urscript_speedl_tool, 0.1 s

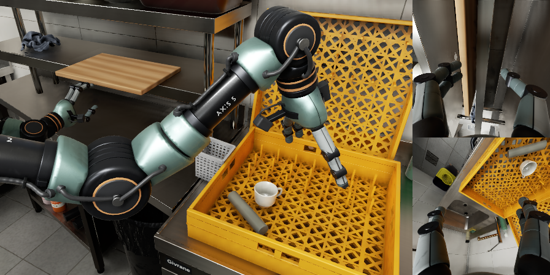R 195 334 483, 36 93 11, -30 0 95, 126, tips 0 -75 146, 12 74 147, -12 74 147. L -393 470 1018, 46 -11 88, 5 99 10, 70, tips 0 45 145, 12 -43 146, -12 -43 147. Camera 1584, 0 53 85, 100 0 0

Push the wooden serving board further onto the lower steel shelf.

speedl(in_tool([0.003, -0.004, -0.003, 0.00, 0.00, 0.00]), a=5) # right
rq_move(0) # right
set_thumb([0.000, 0.000, 0.000]) # right
set_index([0.000, 0.000, 0.000]) # right
set_middle([0.000, 0.000, 0.000]) # right
speedl(in_tool([-0.003, 0.016, 0.077, -0.12, 0.01, 0.03]), a=5) # left
rq_move(113) # left
set_thumb([0.000, 0.000, 0.000]) # left
set_index([0.000, 0.000, 0.000]) # left
set_middle([0.000, 0.000, 0.000]) # left
